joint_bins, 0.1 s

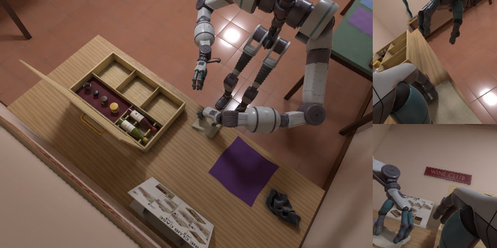R joints 3 42 -16 131 -52 -18 97, 559 -167 908, 72 41 -56, 61 -1 79, 75, tips 21 10 153, 30 105 155, 5 106 154. L joints 79 34 -69 92 88 -63 -45, 682 -3 841, 0 -1 -100, 3 100 -1, 59, tips 22 -18 153, 30 -97 155, 6 -97 154. Torso joints 481. Base. Camera 1327 168 2197, -37 -18 -91, -59 81 8

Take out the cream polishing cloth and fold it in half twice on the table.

128 128 128 128 128 128 128 161 128 128 128 128 128 128 128 128 128 127 129 128 131 127 128 130 126 128 128 128 128 128 128 128 128 128 128 128 128 128
